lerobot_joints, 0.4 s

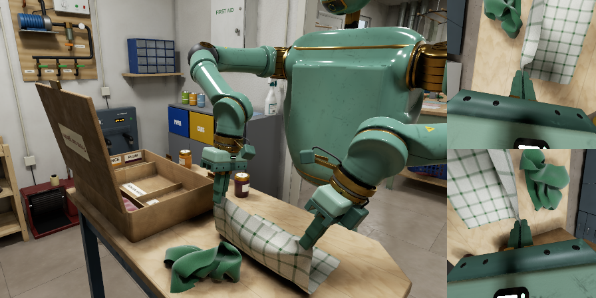R joints 99 15 -116 90 104 -74 8, 507 -58 121, 19 0 -98, 98 0 19, 2. L joints 75 49 -83 99 103 -71 -26, 506 184 125, 18 -38 -91, -98 0 -19, 2. Torso joints 389. Base. Camera 928 405 438, -65 -70 -30, -73 68 1
{"right_j1.pos": 99.5, "right_j2.pos": 15.4, "right_j3.pos": -115.7, "right_j4.pos": 89.6, "right_j5.pos": 103.7, "right_j6.pos": -73.8, "right_j7.pos": 8.0, "right_grip.pos": 2, "left_j1.pos": 74.6, "left_j2.pos": 49.5, "left_j3.pos": -83.2, "left_j4.pos": 98.8, "left_j5.pos": 102.6, "left_j6.pos": -70.5, "left_j7.pos": -26.0, "left_grip.pos": 2, "t1.pos": 388.8, "forward.pos": 0.0, "left.pos": 0.0, "turn_left.pos": 0.0}

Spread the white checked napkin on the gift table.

{"right_j1.pos": 101.9, "right_j2.pos": 17.5, "right_j3.pos": -119.3, "right_j4.pos": 103.5, "right_j5.pos": 90.4, "right_j6.pos": -72.9, "right_j7.pos": 24.2, "right_grip.pos": 1, "left_j1.pos": 70.6, "left_j2.pos": 56.3, "left_j3.pos": -83.3, "left_j4.pos": 112.6, "left_j5.pos": 87.3, "left_j6.pos": -63.9, "left_j7.pos": -18.9, "left_grip.pos": 0, "t1.pos": 388.8, "forward.pos": -0.1, "left.pos": 0.0, "turn_left.pos": 0.0}
